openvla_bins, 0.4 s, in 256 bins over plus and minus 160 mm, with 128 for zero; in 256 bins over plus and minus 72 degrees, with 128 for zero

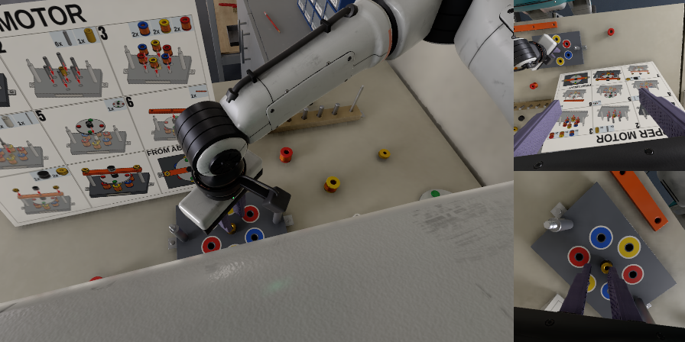R -49 95 468, 0 50 87, -62 68 -39, 28. L -262 -163 131, 0 50 87, -97 21 -12, 128. Base. Head -14 60. Camera 508, 0 -50 -87

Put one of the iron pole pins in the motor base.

156 66 152 128 126 124 56 128 128 128 128 128 128 255 128 128 128 128 128
